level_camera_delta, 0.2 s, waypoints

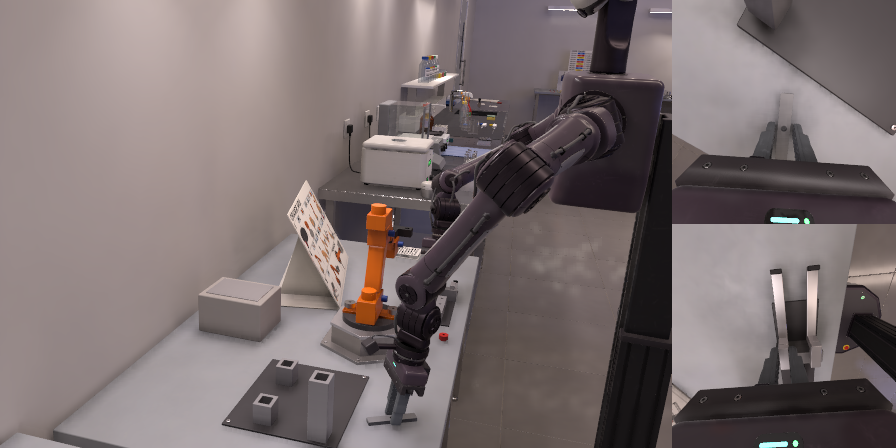R 322 671 1690, -5 99 -16, 96 1 -28, 13. L 140 709 1068, -17 98 -4, -21 1 98, 25. Base. Camera 1525, 1 29 96, 100 -4 0

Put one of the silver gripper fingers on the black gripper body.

R500500500500500500487 L500500500500500500476 B500500500
